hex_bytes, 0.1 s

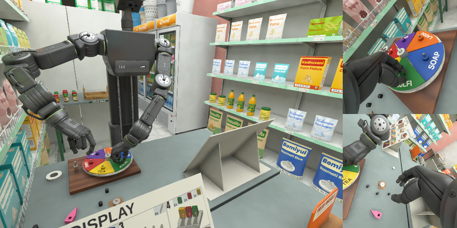R -285 310 508, 0 100 0, 100 0 2, 31, tips 12 17 105, 20 61 106, 5 61 106, -8 34 56, -18 33 50. L -224 480 708, -3 100 6, 100 3 -4, 8, tips 13 -28 104, 20 -46 105, 5 -52 104, -9 -36 48, -18 -35 44. Base. Camera 540, 1 32 95, 100 -3 0

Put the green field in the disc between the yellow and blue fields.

8008008008008008009BE800800800800800800800800800800800800800800800800800800800800800FFF800800800800800800800800800800800800800800800800800800
